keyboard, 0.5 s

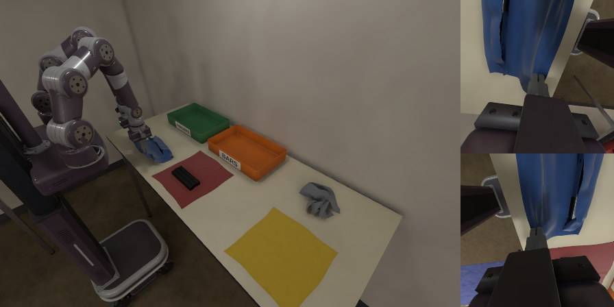R -461 671 896, -4 100 2, 72 2 69, 2. L -553 664 1015, -5 100 0, -73 -4 -69, 1. Base. Camera 760, -2 62 78, 100 3 0

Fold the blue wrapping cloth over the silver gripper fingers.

R> d17 r16 w10 k1 j2 x2 L> d46 r29 w35 k3 x1
